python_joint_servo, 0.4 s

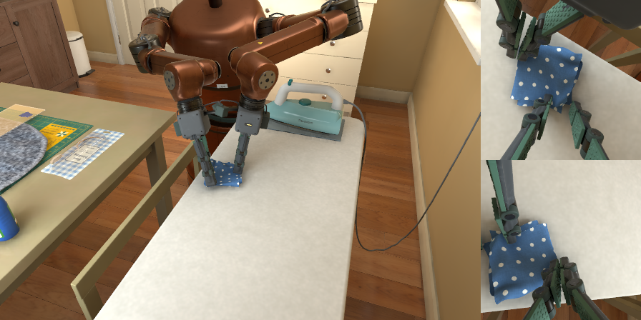R joints 116 5 -60 43 75 -73 -46, 846 257 727, 27 34 -90, 90 24 36, 2. L joints 128 77 -104 96 117 -71 -36, 753 304 726, 4 -17 -98, -97 -26 1, 31. Torso joints 76. Camera 1494 565 1302, -77 -27 -59, -33 94 0
right.servo_j([2.019, 0.086, -1.052, 0.752, 1.312, -1.282, -0.807])
right.gripper.move(0.002)
left.servo_j([2.233, 1.349, -1.813, 1.681, 2.036, -1.247, -0.628])
left.gripper.move(0.031)
torso.move(0.076)

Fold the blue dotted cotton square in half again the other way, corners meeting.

right.servo_j([2.019, 0.084, -1.053, 0.750, 1.312, -1.281, -0.808])
right.gripper.move(0.006)
left.servo_j([2.230, 1.357, -1.813, 1.703, 2.030, -1.240, -0.617])
